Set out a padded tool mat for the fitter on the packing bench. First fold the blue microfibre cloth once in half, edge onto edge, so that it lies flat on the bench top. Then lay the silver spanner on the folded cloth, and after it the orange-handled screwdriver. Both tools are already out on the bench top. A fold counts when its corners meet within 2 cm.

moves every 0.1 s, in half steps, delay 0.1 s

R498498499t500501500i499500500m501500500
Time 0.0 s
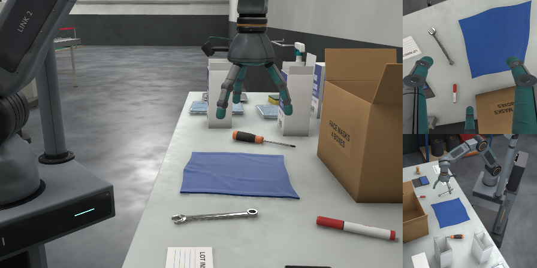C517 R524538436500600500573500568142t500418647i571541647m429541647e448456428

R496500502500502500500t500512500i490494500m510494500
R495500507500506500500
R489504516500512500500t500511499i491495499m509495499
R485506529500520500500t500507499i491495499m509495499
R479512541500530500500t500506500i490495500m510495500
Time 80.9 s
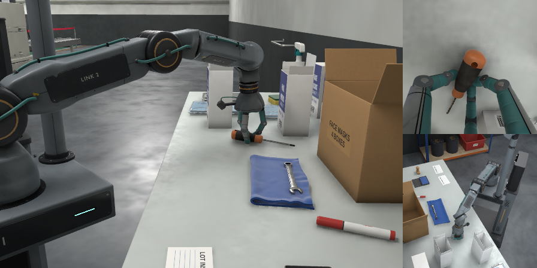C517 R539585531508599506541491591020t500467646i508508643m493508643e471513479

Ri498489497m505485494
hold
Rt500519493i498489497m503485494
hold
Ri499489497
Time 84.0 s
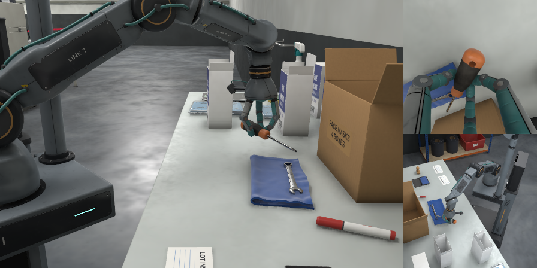C517 R542569494506600499590495543021t500465647i509506643m492505643e470488460

R508500418498544503500
R508502418498544503500
R508500418498546503500
R508500418498546503500
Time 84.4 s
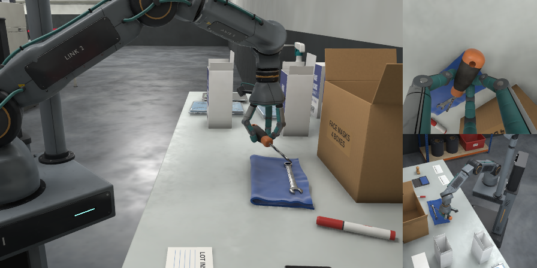C517 R544570480504600496598497517021t500465647i509506643m492505643e471485453

R506502421499544504500
R505508430499540504500
R505516443498534503500
R503534461498522503500
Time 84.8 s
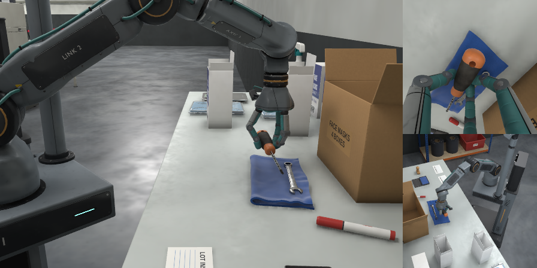C517 R545571469500600496600499495021t500465647i509506643m492505643e473485448

R502550477499512502500
R498552489
R498544496
R498532499
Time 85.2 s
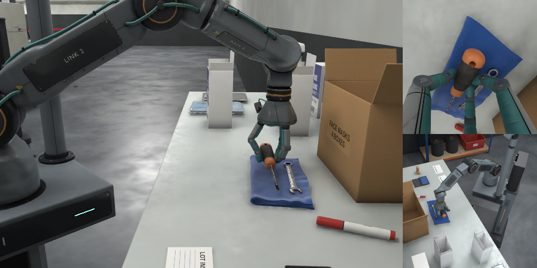C517 R545580465499600495599500487021t500465647i509506643m492505643e476488447

R498524499
R498514499
Rt500520494i488493492m512492492
hold
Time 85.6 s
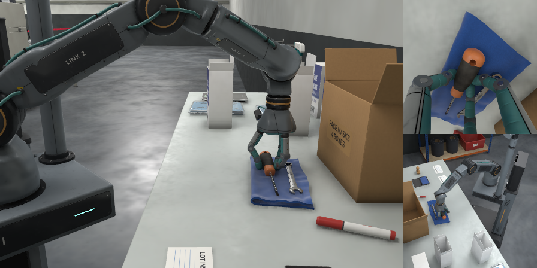C517 R546584465499600495599500487021t500465647i509506643m492505643e477490447

hold
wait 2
Rt500513496i497495497m502495497
Rt500504499i512504502m487504503
Rt500497500i523510504m476510504
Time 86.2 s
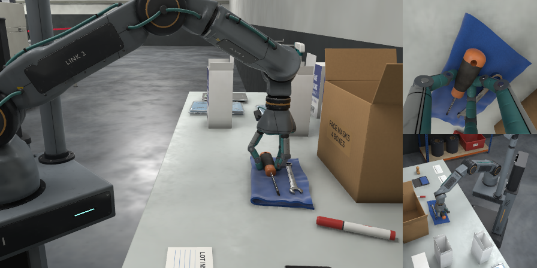C517 R546584465499600495599500487021t500467647i508508643m493508643e477490447

Rt500496500i525511503m474511503
Rt500495500i523510502m476510502
Rt500497500i512506500m490505500
Rt500499500i507503500m498501500
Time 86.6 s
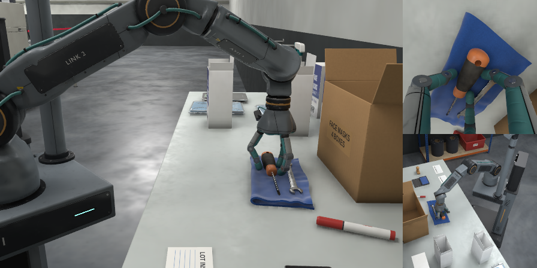C517 R546584465499600495599500487059t500463646i532519646m467519646e477490447

Rt500501500i501500500
Rt500507498i490494498m510495498
Rt500515496i480489494m519490494
Rt500518494i475486491m523487491
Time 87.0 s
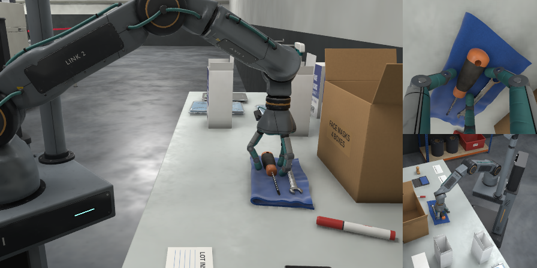C517 R546584465499600495599500487053t500466646i531518646m470517646e477490447

Rt500511498i485492496m513492496
Rt500505500i498497501m500499501
R498496499t500498502i508502504m489505505
R498488499t500500501m491504504
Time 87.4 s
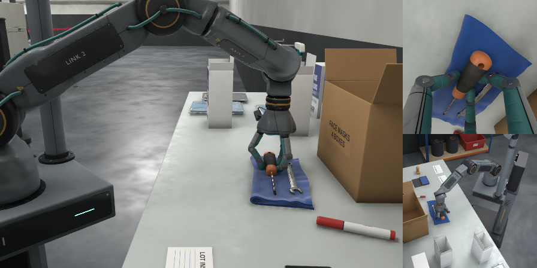C517 R546584465499600495599500487032t500471645i518514643m483511642e477490447

R498476499i506500502
R499458502
R499442502
R494424501
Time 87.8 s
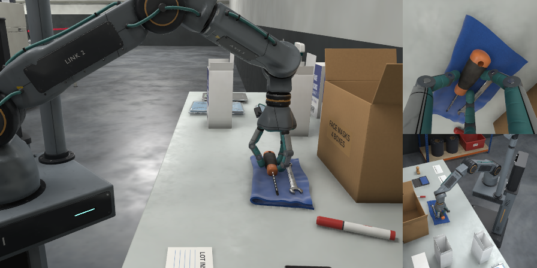C517 R546579465499600495599500487043t500471646i526515646m474515646e475487447

R485412494503500499500t500494500i505503500m495502500
R456414479t500492500i506504500m494503500
R427422462503500499500
R406432450
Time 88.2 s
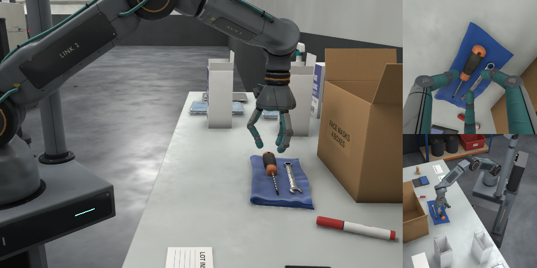C517 R543567464500600496599500487051t500467646i529516646m471517646e471481445

R397438446503500499500
R393442443
R392442442503500502500
R393442443
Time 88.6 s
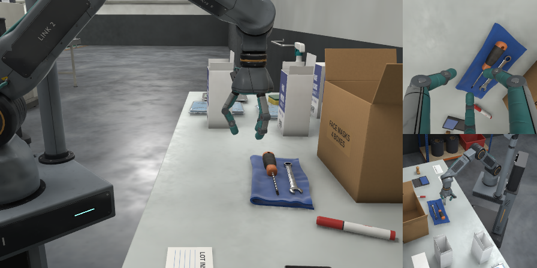C517 R524555454501600498599499487057t500463646i532518646m469518646e451459436

R395444444503500502500
R404450448
R419456456
R440468468
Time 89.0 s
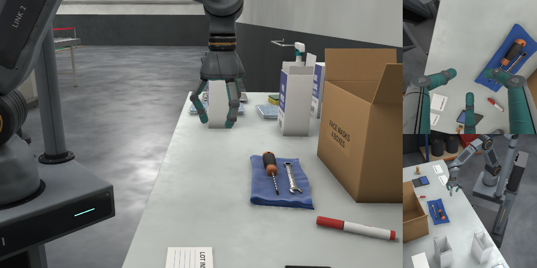C517 R507545445501600500599499487057t500463646i532518646m468518646e434449430

R460478477
R477488487
hold
hold
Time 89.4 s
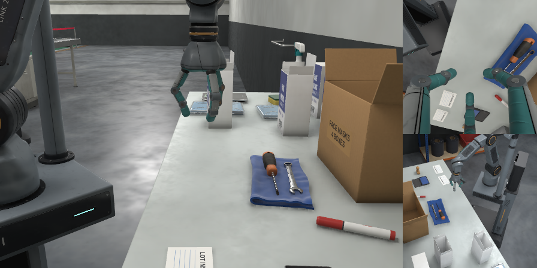C517 R500542441500600500599500487057t500463646i532518646m468518646e429447428

hold
hold
hold
hold
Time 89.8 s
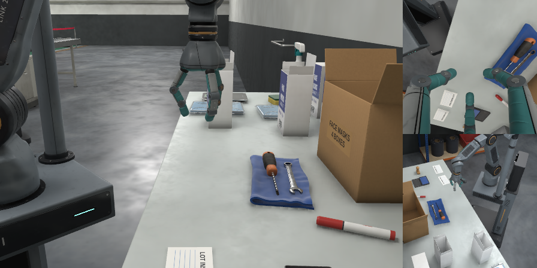C517 R500542441500600499599500487057t500463646i532518646m468518646e429447428

hold
hold
hold
hold
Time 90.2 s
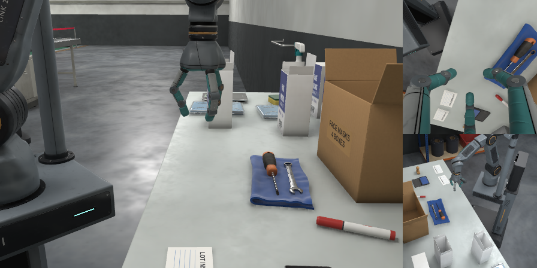C517 R500542441500600499599500487057t500463646i532518646m468518646e429447429

done
